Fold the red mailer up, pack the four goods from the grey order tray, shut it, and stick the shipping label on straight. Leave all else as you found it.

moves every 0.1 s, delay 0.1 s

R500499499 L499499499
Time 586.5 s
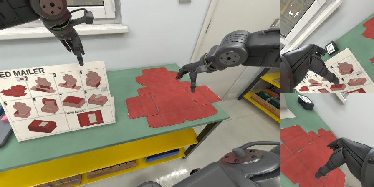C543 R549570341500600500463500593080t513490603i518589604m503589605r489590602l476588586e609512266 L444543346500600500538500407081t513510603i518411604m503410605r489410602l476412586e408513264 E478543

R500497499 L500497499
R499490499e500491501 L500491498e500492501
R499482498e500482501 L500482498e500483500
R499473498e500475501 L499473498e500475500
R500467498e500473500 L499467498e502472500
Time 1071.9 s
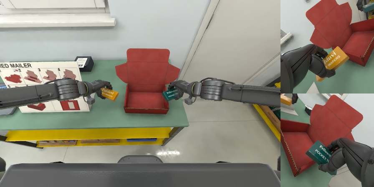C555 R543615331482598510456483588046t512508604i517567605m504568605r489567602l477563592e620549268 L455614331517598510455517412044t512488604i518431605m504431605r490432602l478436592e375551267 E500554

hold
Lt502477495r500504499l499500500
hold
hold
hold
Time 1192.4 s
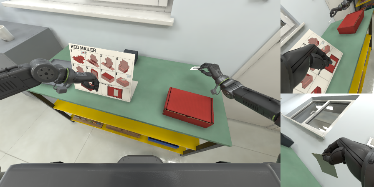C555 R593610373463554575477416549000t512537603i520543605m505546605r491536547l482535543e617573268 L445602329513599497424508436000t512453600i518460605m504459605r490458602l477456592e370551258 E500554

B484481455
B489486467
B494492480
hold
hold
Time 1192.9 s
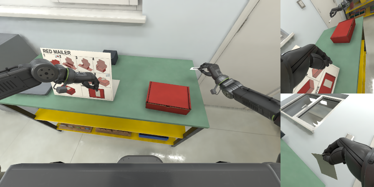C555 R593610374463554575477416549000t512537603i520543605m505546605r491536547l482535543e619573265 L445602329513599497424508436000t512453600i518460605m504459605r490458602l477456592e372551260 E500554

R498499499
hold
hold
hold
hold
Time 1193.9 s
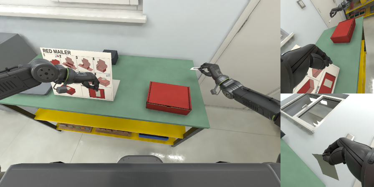C555 R593610373463554575477416549000t512536603i519543605m505545604r491536547l482535543e620573264 L445602329513599497424508436000t512453600i518460605m504459605r490458602l477456592e374551260 E500554

R492499492500498500500 L512500502501501500500
R487499488500496500500 L520501503501502500500
R484499484500495500500 L525502504502503500500
R481499482500494500500 L529502504502504500500
R481499480500494500500 L530501505502504499500
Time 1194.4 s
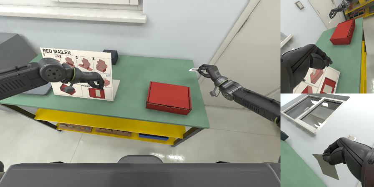C555 R589610369460554574474416548000t512536603i519543605m504545604r491536547l482535543e621573262 L452603330513599498422509438000t512453600i518460605m504459605r490458602l477456592e375551265 E500554

R480498481500494500500 L531500505502504499500
R480498481500494500500 L531500505502503499500
R480498482500494500500 L531501504502503500500
R480499481500493500500 L531502505502503500500e515498526
R480499481500493500500 L531502505503504500500
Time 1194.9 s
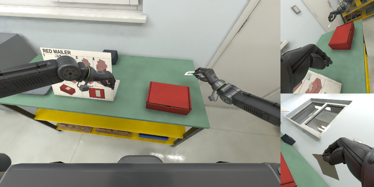C555 R580610362454555570470416546000t512536603i519543605m504545604r491536547l482535543e623571258 L465603333513599500419511442000t512453600i518460605m504459605r490458602l477456592e380551275 E500554

R480499481500494500500 L530502505503504499500
R480499480500494500500 L530502505502503499500
R479498480500494500500 L530502505502503499500
R479498480500493500500 L531502505502503499500
R479498481500493500500 L531502504502504500500e521499524
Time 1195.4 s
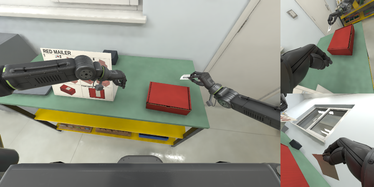C555 R572610354448555566466416543000t512536603i519543605m504545604r491536547l482535543e624570255 L478605336514599502416513447000t512453600i518460605m504459605r490458602l477456592e388552286 E500554

R479498480500494500500 L531502504502504500500
R479498480500494500500 L531502505503504500500
R479498480500494501500 L531502505503503499500
R479499480501493501500t502511496m500494497 L531502505502503499500
R479499481501493500500 L531501505502503499500
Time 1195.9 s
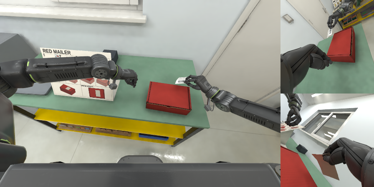C555 R563609346443555561463416540000t512536603i519543605m505545604r491536547l482535543e625568253 L492606338514599504414514452000t512453600i518460605m504459605r490458602l477456592e397551295 E500554

R479499481500494500500 L531501505502503499500
R479499481500494500500 L531501506502503499500
R479499481500494500500 L531501505503503500500e528501517
R479499481500494500500 L531501505503504500500
R480499482500494500500 L530501504
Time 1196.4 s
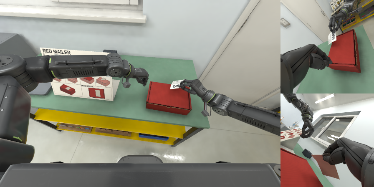C555 R554609338438554556460416536000t512536603i519543605m505546604r491536547l482535543e625568252 L506606341515599506411516456000t512453600i518460605m504459605r490458602l477456592e408553303 E500554

R482498484500494500500 L525501503502503499500
R485499487 L519501501
R491499492500497500500 L510501500
hold
R498499498
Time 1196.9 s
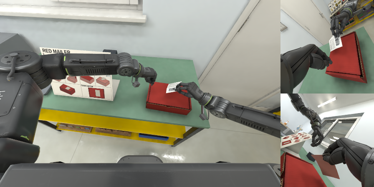C555 R548608332434554552457416534000t512536603i519543605m505546604r491536547l482535543e625568251 L514607342516599507410517460000t512453600i518460605m504459605r490458602l477456592e417553307 E500554

L500499499
hold
hold
R499501499500498500500
R499503499500496500500
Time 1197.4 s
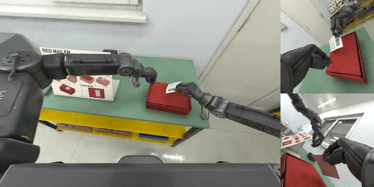C555 R548608332434554552457416534000t512536603i519543605m505546604r491536547l482535543e625568252 L515607342516598507410517460000t512453600i518460605m504459605r490458602l477456592e417554307 E500554

R500505500500494500500
R501507501500492500500
R501509501500491500500
R501509500500492500500
R501510498
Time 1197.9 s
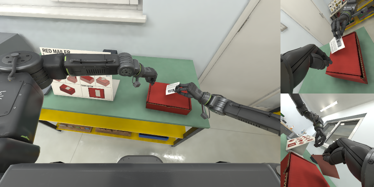C555 R548611333429554545454416529000t512536603i519543605m505546604r491536547l482535543e624569254 L515607342516598507410517460000t512453600i518460605m504459605r490458602l477456592e417554307 E500554

R502510497500497499500
R502510495500499499500
R501510495e498501503
R501510495
R501510496
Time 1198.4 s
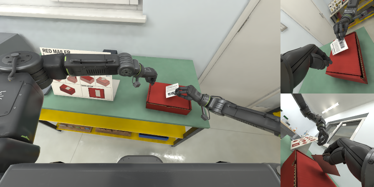C555 R549616331427554542453416527000t512536603i519543605m505546604r491536547l482535543e623571256 L515607342516598507410517460000t512453600i518460605m504459605r490458602l477456592e417554307 E500554

R501510496
R502509496500500499500
R502509495
R501509495499500499500
R500508496499500499500
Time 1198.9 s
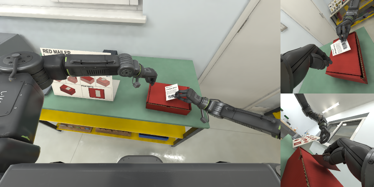C555 R550621330428555542453416528000t512536603i519543605m505546604r491536547l482535543e623572256 L515607342516598507410517460000t512453600i518460605m504459605r490458602l477456592e417554307 E500554

R500506497
R500504498
Rt501511496i498491496m500494497
hold
hold
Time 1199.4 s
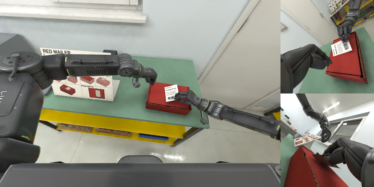C555 R550623329428556541452417528000t512536603i519542605m505546604r491536547l482535543e623573256 L515607342516598507410517460000t512453600i518460605m504459605r490458602l477456592e417554307 E500554

R499499498500501500500
R499499498500502500500
R499499498500504500500
R498500498500506499500
R498500498500506499500
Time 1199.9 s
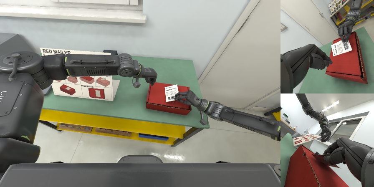C555 R550624329429556543453417530000t511536603i518542605m505546604r491536547l482535543e623573255 L515607342516598507410517460000t512453600i518460605m504459605r490458602l477456592e417554307 E500554

R498500498500507500500
R498500497500507500500
R498500498500507500500
R499501498
R500503498501503500500
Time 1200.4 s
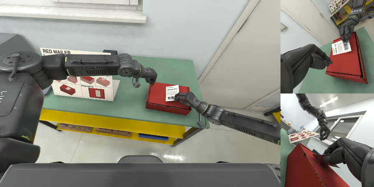C555 R550624329434556550456417534000t511536603i518542605m505546604r491536547l482535543e623573253 L515607342516598507410517460000t512453600i518460605m504459605r490458602l477456592e417554307 E500554

R500504499
R500505499
R500504499500500500500
R500503498
hold
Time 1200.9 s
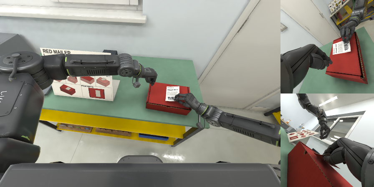C555 R550626329435556552456417535000t511536603i518542605m505546604r491536547l482535543e623575253 L515607342516598507410517460000t512453600i518460605m504459605r490458602l477456592e417554307 E500554

hold
R499500499
hold
hold
hold
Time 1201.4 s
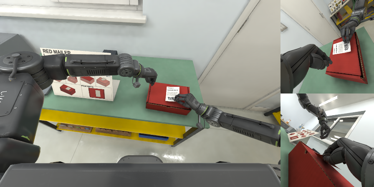C555 R551626328435556552456417535000t511536603i518542605m505546604r491536547l482535543e623575253 L515607342516598507410517460000t512453600i518460605m504459605r490458602l477456592e417554307 E500554

L502501499
L506504499
L513507500
R500499499500499500500 L517509500
L520510501
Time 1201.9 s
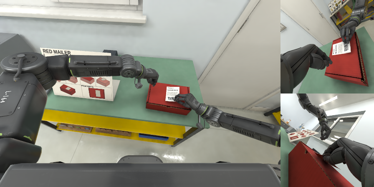C555 R551626328435556551456417535000t511536603i518542605m505546604r491536547l482535543e623575253 L518609342516599507410517460000t512453600i518460605m504459605r490458602l477456592e419555308 E500554

L521510500
L522511501
R499500499500499500500 L522510501
L523511500
L523511500
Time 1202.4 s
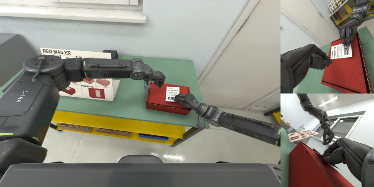C555 R551626328434556551456417534000t511536603i518542605m505546604r491536547l482535543e623575253 L527614343516599507410517460000t512453600i518460605m504459605r490458602l477456592e428559310 E500554

L523511501e525506504
L522511502
R499499499500499500500 L521511502
L521512501
L520514501
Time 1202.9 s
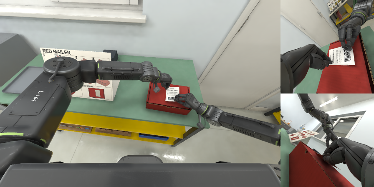C555 R551626328434556550456417534000t511536603i518542605m505546604r491536547l482535543e623575253 L537619344516599507410517460000t512453600i518460605m504459605r490458602l477456592e438562312 E500554

L519515501
L515514500
L511510500
L506505500
L503502499
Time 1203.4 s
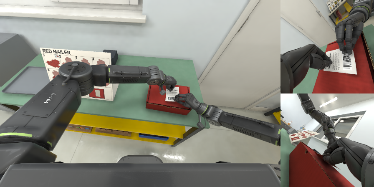C555 R550626328433556550456417534000t511536603i518542605m505546604r491536547l482535543e623575253 L544624345516599507410517460000t512453600i518460605m504459605r490458602l477456592e446566312 E500554

hold
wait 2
L499500499
L499501499
L499503499
L499504499
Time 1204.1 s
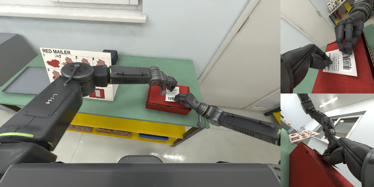C555 R550626328433556550456417534000t511536603i518542605m505546604r491536547l482535543e623575253 L545625345516598507410517460000t512453600i518460605m504459605r490458602l477456592e448567311 E500554

L498505499
L498505499
L499505499
L499504499
L499504499
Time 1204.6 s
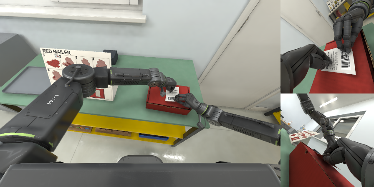C555 R550626328433556550456417534000t511536603i518542605m505546604r491536547l482535543e623575253 L544627345516598507410517460000t512453600i518460605m504459605r490458602l477456592e448568311 E500554

L499503499
hold
hold
R500498499t502509497i499494498m499496498
R500497499t501503499i500498499m500498499
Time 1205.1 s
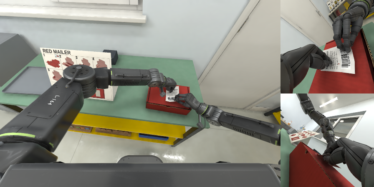C555 R550626328433556550456417534000t511536603i518542605m505546604r491536547l482535543e623575253 L545628345516598507410518460000t512453600i518461604m504460605r490458602l477456592e448569311 E500554

R500495499t500499500i500501500m500501500
R502495498t500499500
R505495495t500498500i500502500m500502500
R508496492t500498500i500503500m500503500
R510496490500499500500t501498499i500504500m500503500
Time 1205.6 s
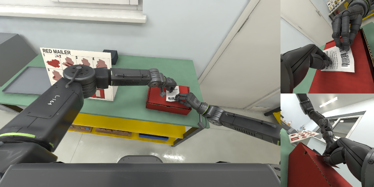C555 R551625328434556550456417534000t510533604i518544605m505547604r491536547l482535543e623574253 L545628345516598507410518460000t512453600i518461604m504460604r490458602l477456592e448569311 E500554

R511497489t502499499m500501500
R512496489
R511496490t503500499
R511496490
R511496490
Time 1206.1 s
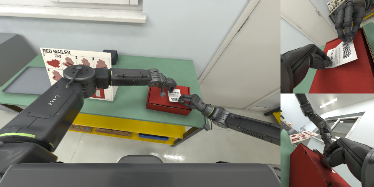C555 R556624324433556549456417534005t510530603i518548605m505549604r491536547l482535543e625570250 L545628345516598507410518460000t512453600i518461604m504460604r490458602l477456592e448569311 E500554

R511496491t500499501i500502500m500501501r500500501l501498502
R512494492t500498501i501503500m500502501r500498505l500499504
R519490491500502500500r500499504l500499504
R528486488500505500500t501499501r500498504
R535483486501506500500r500499504l501499504
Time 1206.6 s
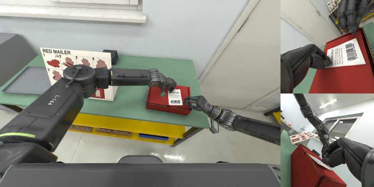C555 R562622321433556550456417534008t512529604i519550605m505550605r492534551l482533546e626565246 L545628345516598507410518460000t512453600i518461604m504460604r490458602l477456592e448569311 E500554

R537481484501507500500r500499504
R537480485500507500500t500499500r500500503
R535480486500507500500
R530483488500506500500
R525486490
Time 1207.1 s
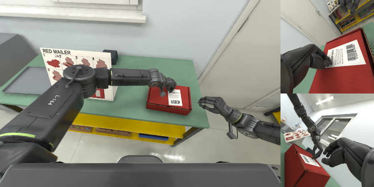C555 R577614315439556556459417538010t513528604i519551605m505550605r492534555l482532550e628553238 L545628345516598508410518460000t512453600i518461604m504460604r490458602l477456592e448569311 E500554

R520489492500504500500
R517490493
R510493495500502500500
hold
hold
